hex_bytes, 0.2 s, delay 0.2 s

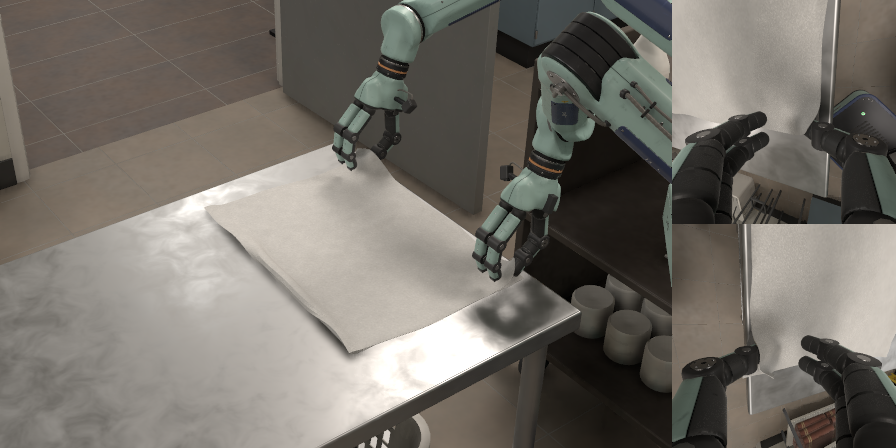R 46 1156 1906, -32 92 -23, -75 -39 -53, 41, tips 0 -32 176, 15 31 179, -15 31 178. L 286 1155 1547, -32 92 -22, 75 39 53, 43, tips 0 34 177, 15 -32 178, -15 -32 178. Camera 1191, 0 57 82, 100 0 0

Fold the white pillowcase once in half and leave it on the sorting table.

80B8297F880080080095A8007ED7FE8008008008008008008067DC7EA800800800A29800800800800800800800800800
